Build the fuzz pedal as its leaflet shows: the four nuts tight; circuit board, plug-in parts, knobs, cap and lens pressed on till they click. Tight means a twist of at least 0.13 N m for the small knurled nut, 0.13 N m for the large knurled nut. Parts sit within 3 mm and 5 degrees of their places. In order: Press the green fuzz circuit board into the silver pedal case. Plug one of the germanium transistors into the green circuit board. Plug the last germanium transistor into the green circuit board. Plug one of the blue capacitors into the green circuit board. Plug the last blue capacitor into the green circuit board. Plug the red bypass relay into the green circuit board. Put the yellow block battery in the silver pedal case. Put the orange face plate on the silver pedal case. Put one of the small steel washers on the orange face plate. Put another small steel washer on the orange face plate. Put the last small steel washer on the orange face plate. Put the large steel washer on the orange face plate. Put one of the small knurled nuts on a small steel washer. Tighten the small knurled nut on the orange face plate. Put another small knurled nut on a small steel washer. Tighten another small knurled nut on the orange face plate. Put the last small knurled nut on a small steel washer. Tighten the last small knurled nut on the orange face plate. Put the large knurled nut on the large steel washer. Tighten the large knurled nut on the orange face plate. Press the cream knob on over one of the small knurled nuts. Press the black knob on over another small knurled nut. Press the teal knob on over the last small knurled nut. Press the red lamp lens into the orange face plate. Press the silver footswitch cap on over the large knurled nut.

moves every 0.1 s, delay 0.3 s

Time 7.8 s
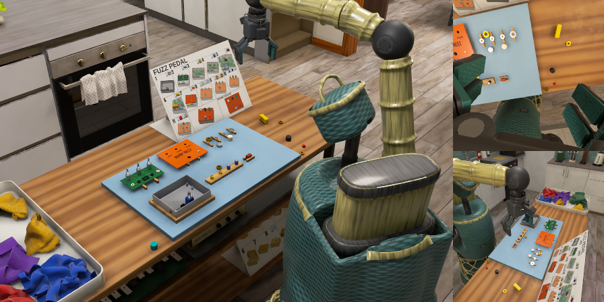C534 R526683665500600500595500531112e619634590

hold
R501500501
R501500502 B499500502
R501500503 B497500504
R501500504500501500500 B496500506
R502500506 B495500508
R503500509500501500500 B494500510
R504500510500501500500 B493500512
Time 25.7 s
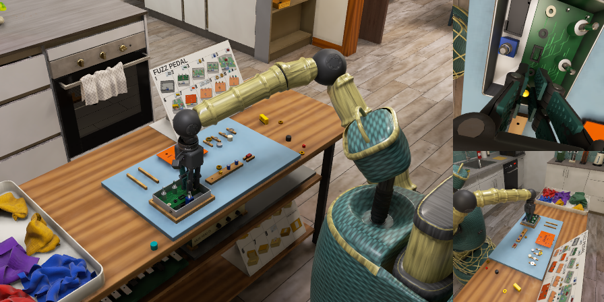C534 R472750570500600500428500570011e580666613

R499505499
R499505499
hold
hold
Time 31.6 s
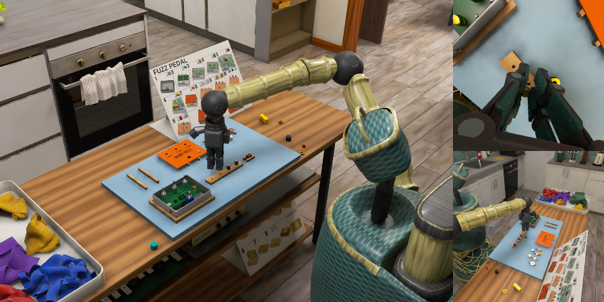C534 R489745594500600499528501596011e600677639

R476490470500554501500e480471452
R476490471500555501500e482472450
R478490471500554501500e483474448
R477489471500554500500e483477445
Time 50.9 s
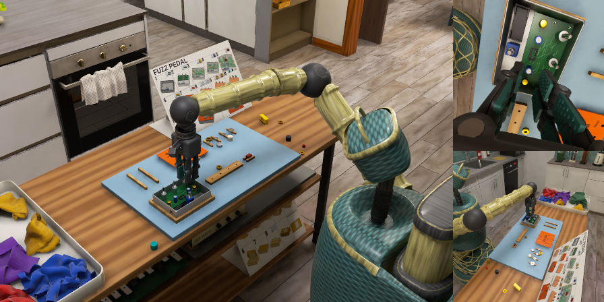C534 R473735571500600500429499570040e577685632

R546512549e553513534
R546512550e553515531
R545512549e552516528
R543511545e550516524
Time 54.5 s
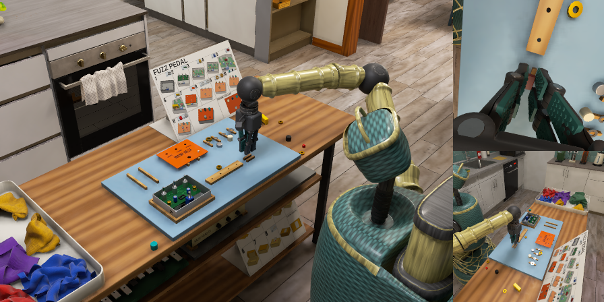C534 R516746618500600500429500570012e625698660

R452491450e444485472
R452491449e444487469
R453491448e445489466
R454491449e448490464
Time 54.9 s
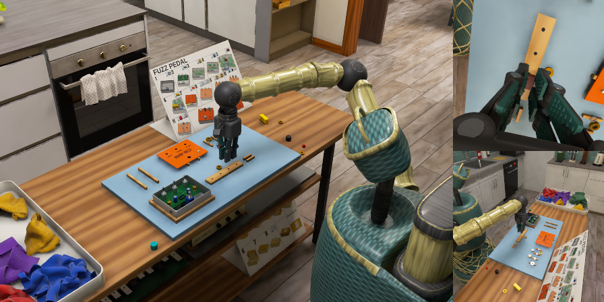C534 R497742598501600500429500570012e601690649

R455492451e450493462
R459495456e456496465
R466501464e464499471
R479512479e478504485
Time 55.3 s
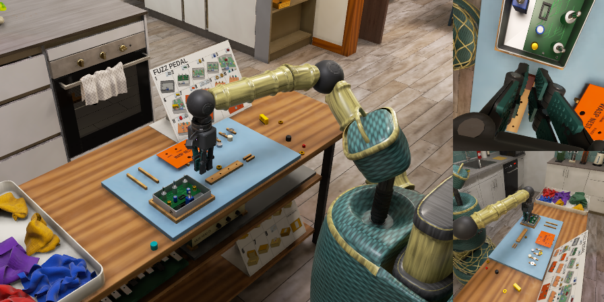C534 R477738576501600500429500570012e578686633

R492524492e490509499
R499524500e497510506
R500517501
R500509500
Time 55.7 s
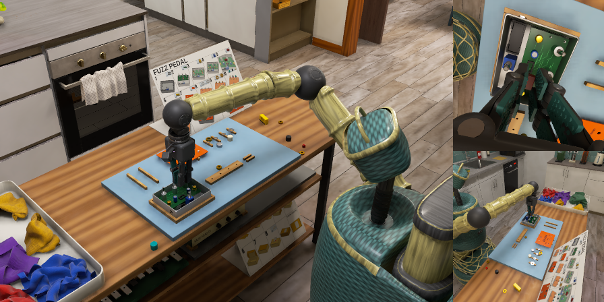C534 R465741562500600501429500570012e567687626

hold
hold
hold
R501500501
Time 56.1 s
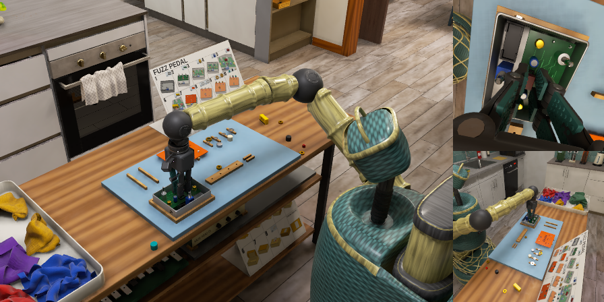C534 R465747563500600500428500570012e567689627

R501502502
R501504502
R500507500
R500508499
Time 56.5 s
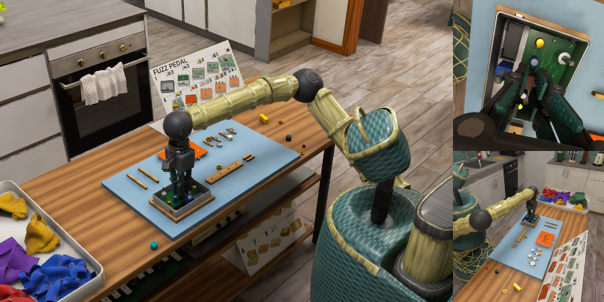C534 R465747563500600500429500570012e567689627

R500509499
R500511500
R500514500
R499514500
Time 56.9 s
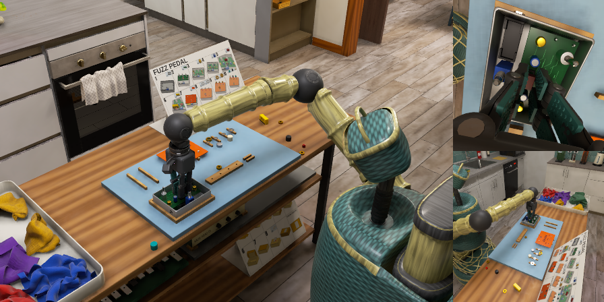C534 R465749563500600501429500570012e567689627

hold
R500508501
hold
hold
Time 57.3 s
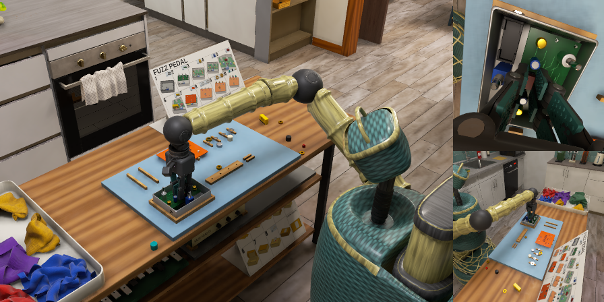C534 R465752563500600501428500570013e567690627

R500503501
R500502501500500500514
R500502501500500500509
hold
hold
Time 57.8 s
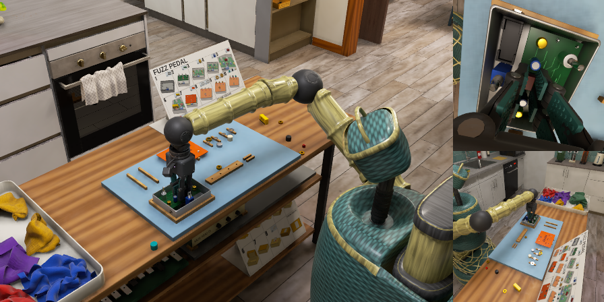C534 R465752563500600500428500570012e567690628

R500497499e499502501
R500486500e500498499
R501473501e503491495
R502459502e506485493
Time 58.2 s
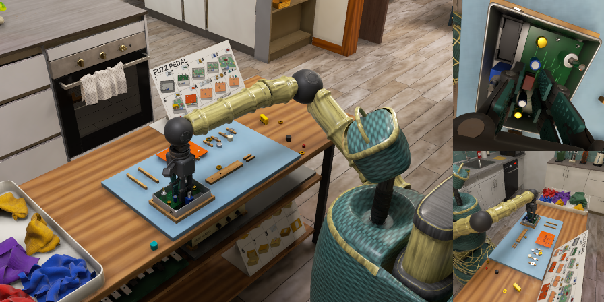C534 R465753563500600500428500570021e567690628

R505454508500498500500e510485495
R516470528500494500500e522494513
R527490549500491500523e534505532
R534503561500488499500e541513541
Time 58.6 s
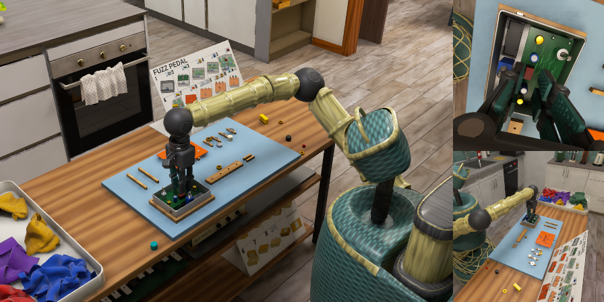C534 R466739564499600500428500570021e570686626

R534506559500486499500e542516539
R534508558500484499500e542519537
R534508559500483500500e542520534
R534508560501482500500e543522532
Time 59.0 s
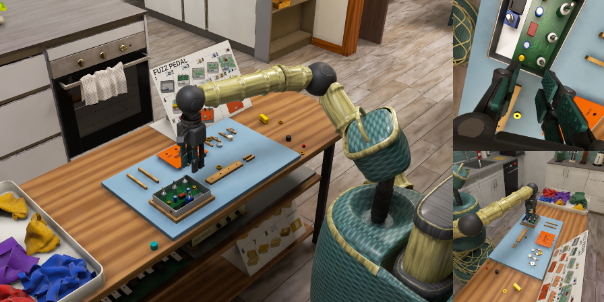C534 R477735585500600500419500558045e586690642

R534508560501481499500e542523529
R533507559501481499500e541522526
R533506560500480499500e541522523
R533505560500480499500e540521519
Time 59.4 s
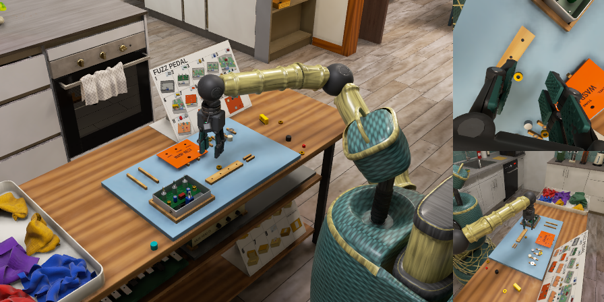C534 R491738611499600500407499535044e605699656

R532507559501480500500
R532507559501480500500e542506509
R533506559501481499500e540506507
R533505559501482499500e536513508
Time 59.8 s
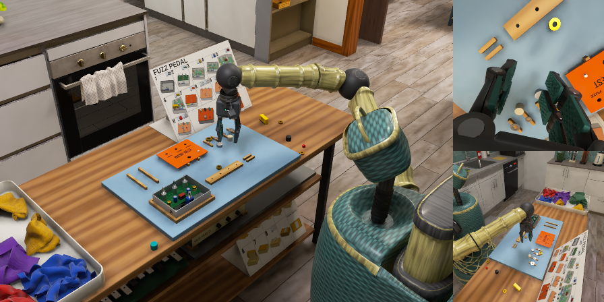C534 R506741637500600500400500507044e623709665

R533507560500482500500e534515507
R533506559500484500500e534503501
R531505554501486500500
R528503547501489500500
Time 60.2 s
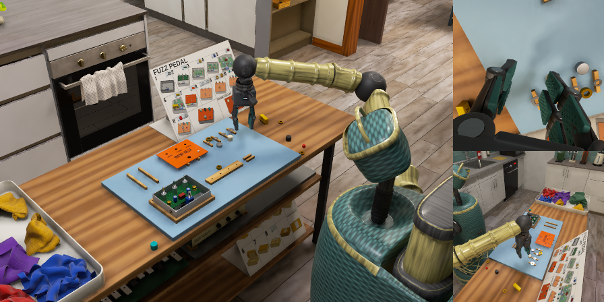C534 R520744663500600500402500478044e639713669

R524504542501491499500
R520503535501493499500e513508502
R514503527501495500500e509509503
R509506517
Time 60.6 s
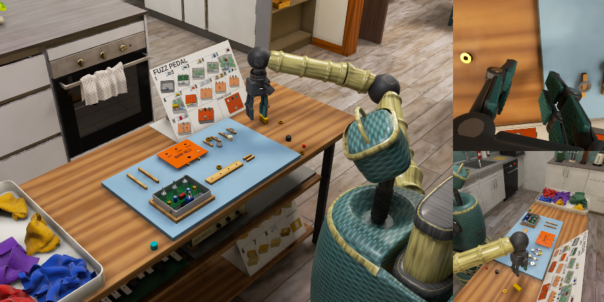C534 R533746685499600499409499459044e650715669

R505508509501499500500
R501505502
R500501500
hold
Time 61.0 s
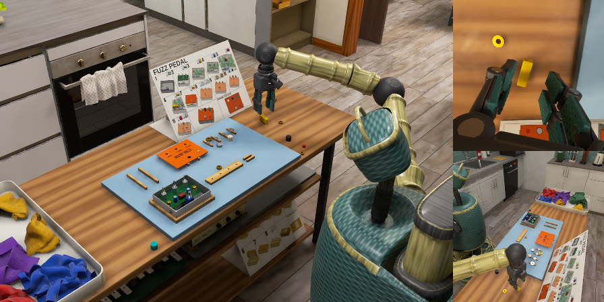C534 R538749696500600500411499454044e653718670

hold
hold
hold
R499499499
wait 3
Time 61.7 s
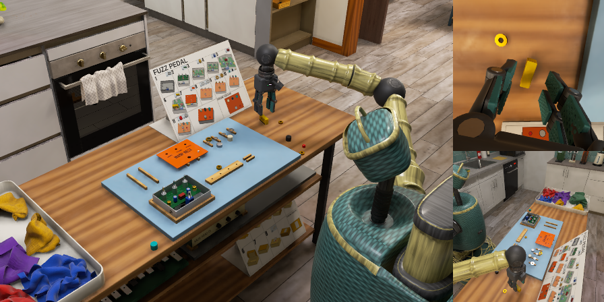C534 R538750696500600500411500453044e653718670

R499509500500500500483
R499518500
R500519501
R500513500
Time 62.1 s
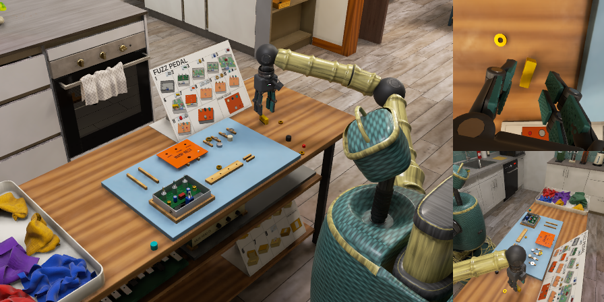C534 R538751696499600500411500453044e653718670

R499507499
hold
hold
R500499500500500500473
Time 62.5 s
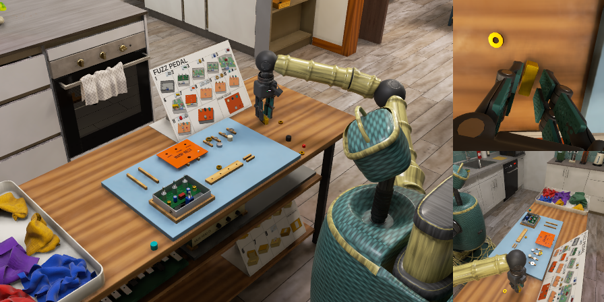C534 R538757696500600500411500453027e654720671

hold
hold
hold
hold
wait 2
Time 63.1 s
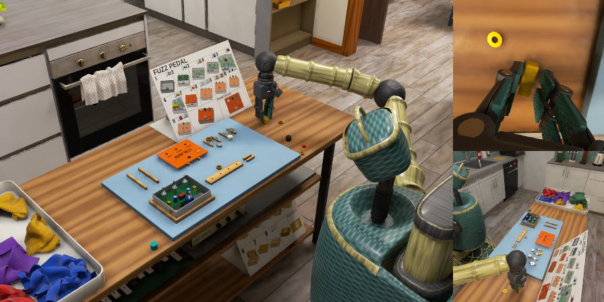C534 R538757697500600500411500453027e654720671

hold
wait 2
R498489495499501499500e495499500
R495479489498502499500
R486480474498504499500
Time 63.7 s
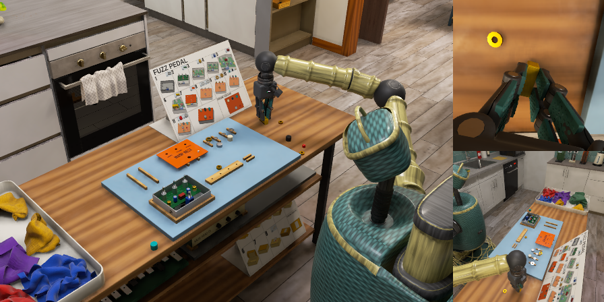C534 R538757697500600500411500453016e654720671

R478487459498507498500
R471491448498509498500e477488497
R470490443498511499500e474489497
R470490441498513499500e472484494
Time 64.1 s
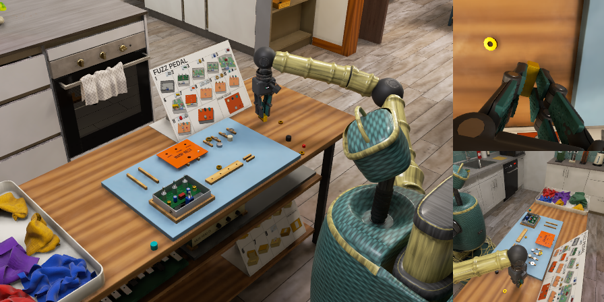C534 R534750689501600498409500458016e648716670

R469488441498514498500e470481492
R468488440498515498500e467481491
R468489440498516498500e466480489
R469490440498517498500e465480487
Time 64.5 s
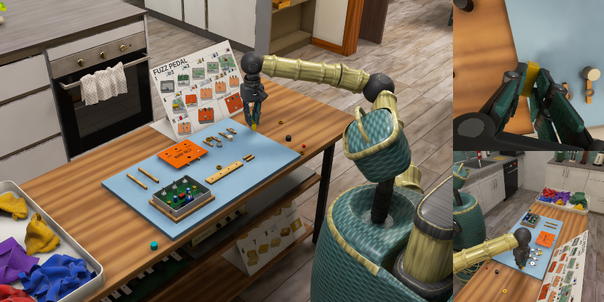C534 R522747665503600495403502474016e636709667

R468489440498518498500e464479484
R468489440498518498500e463478482
R467489439498518498500e461478479
R468489439499518498500e461478477
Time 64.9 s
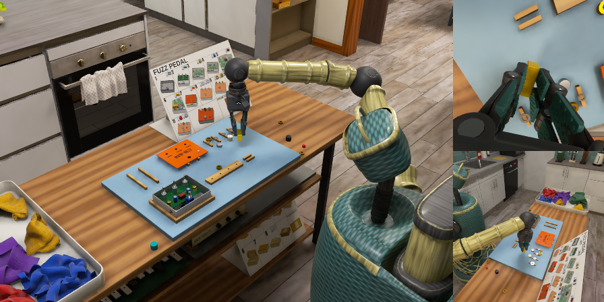C534 R510743642505600493400504495016e625703663

R469489439499518498500e461479475
R470490439498517497500e461479473
R469491440498517497500e461480470
R468490440499517498500e461481467
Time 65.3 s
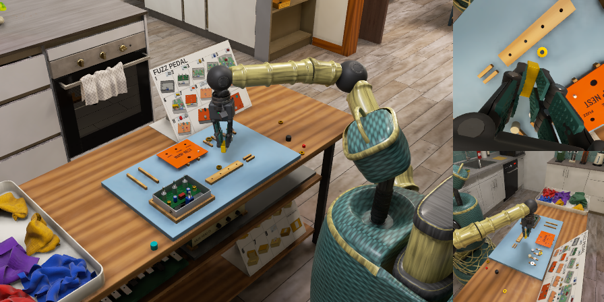C534 R497738616506599490403508521016e608693654

R469490440499516498500e461483465
R468489440499515497500e461484463
R469490441499514497500e462486461
R470490442498512498500e464489461
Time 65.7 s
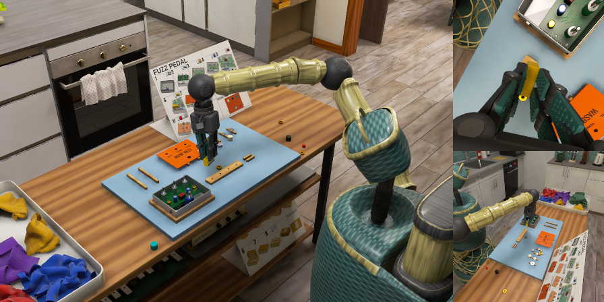C534 R482734587508599487413513547016e587682637

R472492446498510498500e467492463
R477504457498508498500e471498472
R482517467498506499500e477505483
R490525482498503499500e485510495
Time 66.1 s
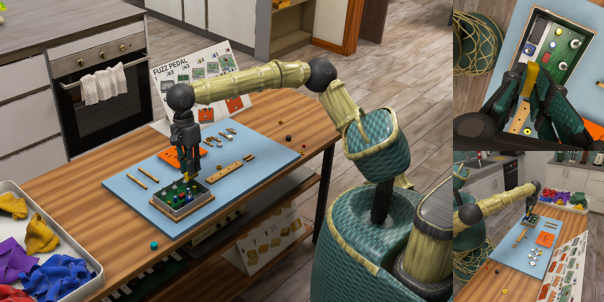C534 R470729562510598483424518563016e571677619

R496526494498501500500e492511504
R499522500
R500514501499500500500
R500507500
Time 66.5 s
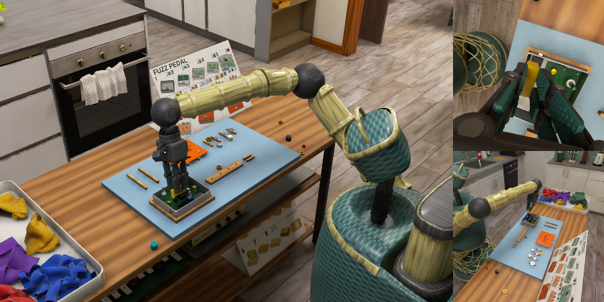C534 R463737549511597481430522568016e564680615

hold
hold
hold
hold
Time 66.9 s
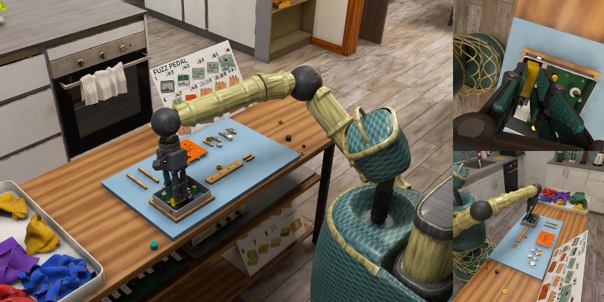C534 R463742550511597479430523567016e564682616

hold
R501500501
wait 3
R501502500
R501505501
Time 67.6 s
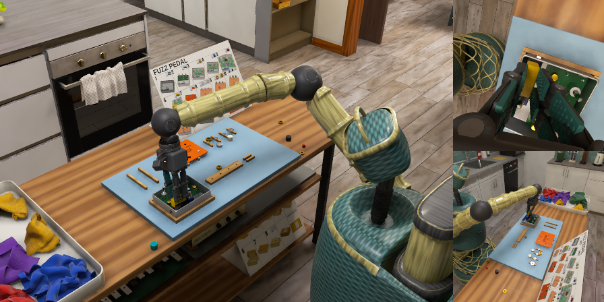C534 R463742550511597479430522567016e564682617

R500507501
R500507501
R500507500
R500506500
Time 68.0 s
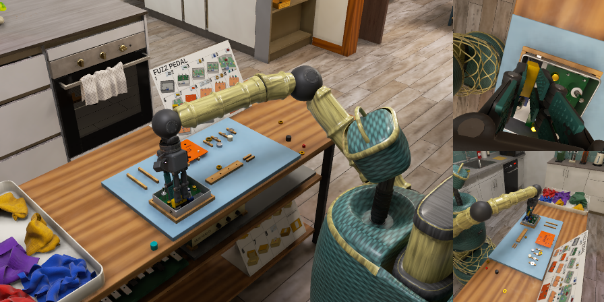C534 R464744550511597480430522567016e564682617

R500505500
R500504500
R500502502
R500501503
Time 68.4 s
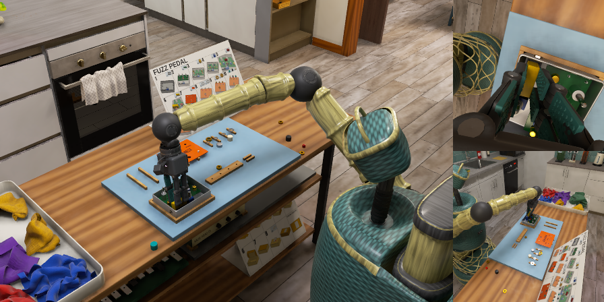C534 R464747550511597480430522567016e564683618

R500502501502500499500
R500503499505500499500
R500504498506500499500
R500504498506499499500e495497491
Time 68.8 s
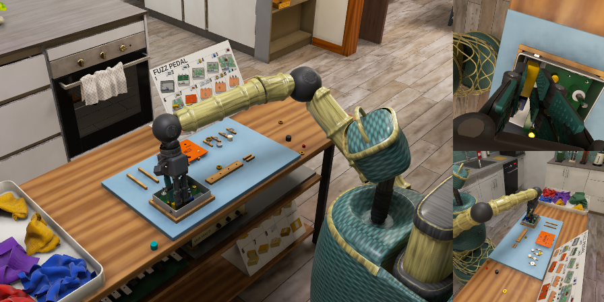C534 R464748551512597480430522567016e563683618

hold
R499501500501500500500
hold
hold
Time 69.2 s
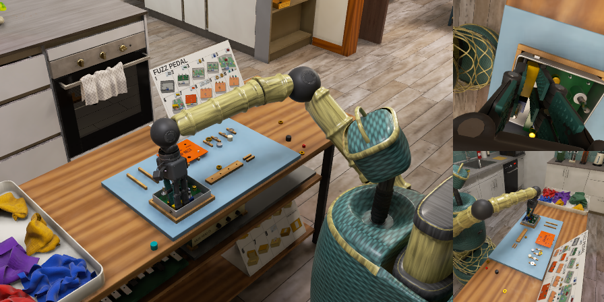C534 R464749550513598487429518568016e562682614

hold
R500500500500500500514
R500500500500500500504
hold
hold
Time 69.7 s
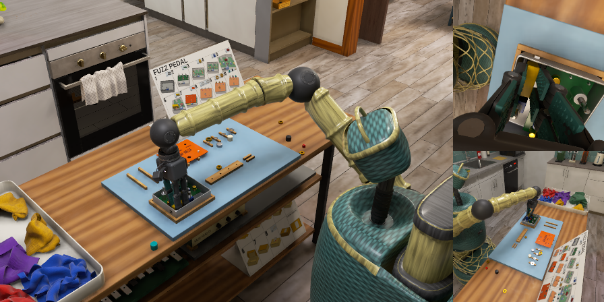C534 R464749550513598487430518569019e562682614

hold
hold
R499495500
R499483500
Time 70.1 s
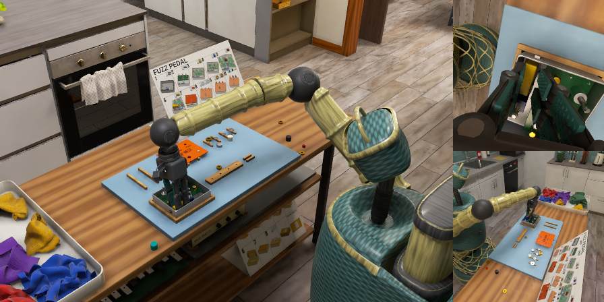C534 R464749550513598487430519569021e562682614

R501471504500497501500
R504464513501493503500e512491503
R506472530500481504510e515501517
R510489549498466506500e517516535
R511503557497455506500e518527545
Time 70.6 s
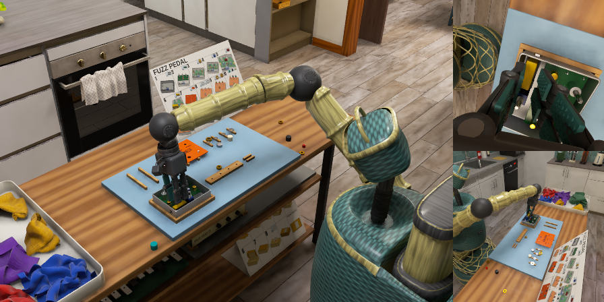C534 R464741551513598488427518566020e565678613

R512506555497452506500e517530543
R511505550498450506500e516529538
R510505547499450506500e515529534
R509505545499451506500e514528530
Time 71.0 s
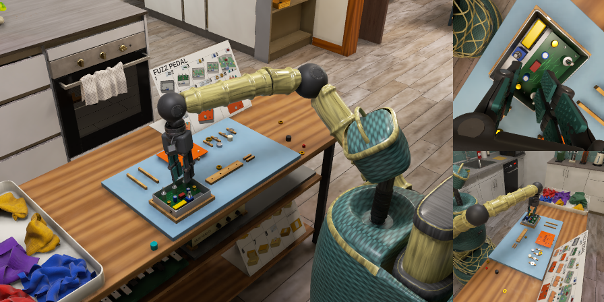C534 R468736572509599490403511520031e572688630

R508505543499452505500e514527527
R508504543500452504500e514525524
R509505544500454504500e515523522
R509506545500455504500e517521521
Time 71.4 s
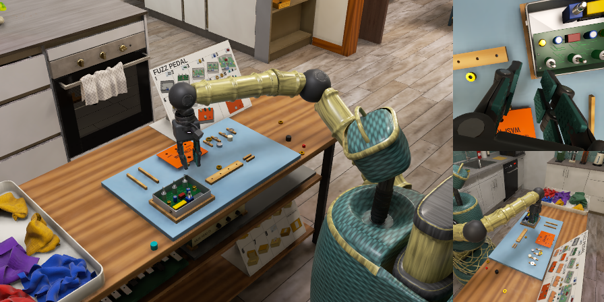C534 R471738590506600493410503457030e577697641

R509506547501457503500e521507515
R509506546502461503500e522502512
R508505540502469503500e519507512
R507507533502478502500e514511512
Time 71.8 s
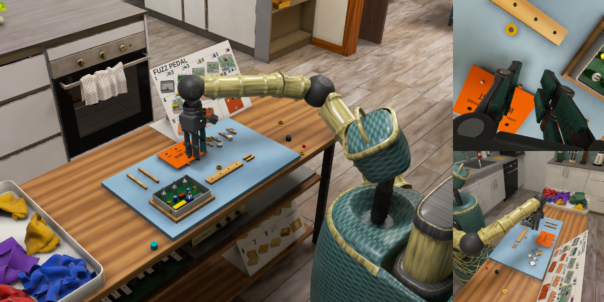C534 R475741612503600496465497406031e586708653

R504509521502487501500
R501510508501493501500
R500508502
hold
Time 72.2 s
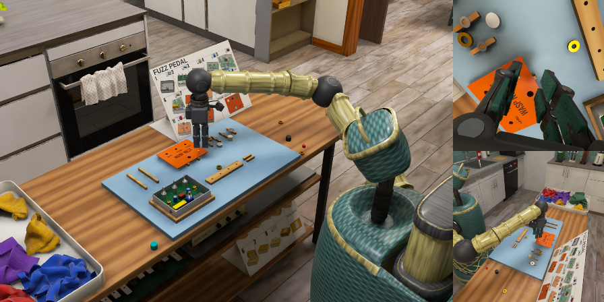C534 R478744628500600499506499400031e592711657

hold
hold
R499510500500500500486
R499518500
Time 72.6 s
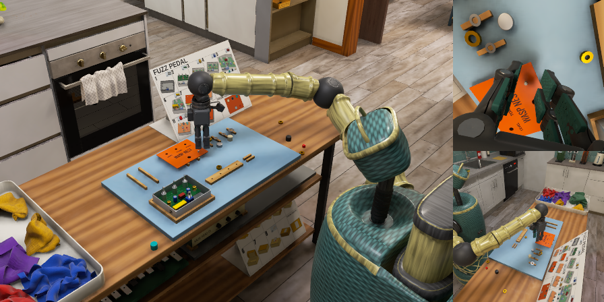C534 R478746629500600499510499400031e593712658

R499519500
R500513500e500508503
R500507499e499506502
Re499503501
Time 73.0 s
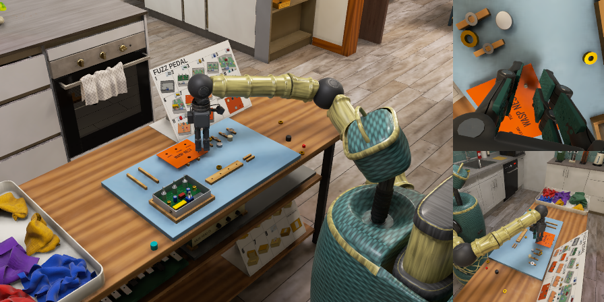C534 R478751629500600500510500400016e593714659

hold
hold
R500500500500500500484
hold
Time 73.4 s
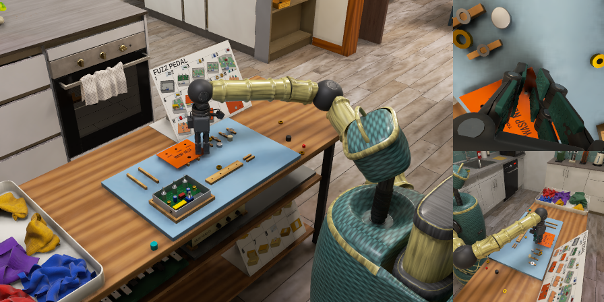C534 R478754629500600499510499400017e593716660

hold
hold
hold
hold
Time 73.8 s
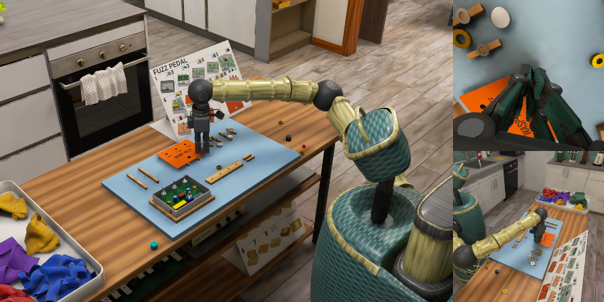C534 R478754629500600499510499400005e593716660

R500487499
R500474497
R501461488e497482491
R502459478e495480489
R503467460e492480487
